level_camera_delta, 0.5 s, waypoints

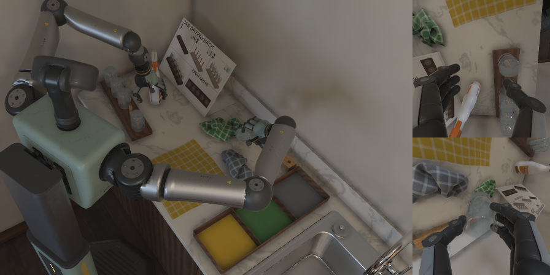R 271 1200 1044, -33 74 58, -54 -65 53, 51, tips 0 -35 145, 23 25 146, 0 33 147, -23 24 147. L -142 1204 1227, 17 98 7, -93 18 -32, 80, tips 0 50 145, 23 -47 147, 0 -48 146, -23 -48 146. Base. Camera 2320, 6 76 64, 100 -8 0

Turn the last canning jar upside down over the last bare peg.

R430488521531489526485t500514497i500493498m500492499r500493498 L562488467488510466499t500500500i500500500r500500499 B500500500
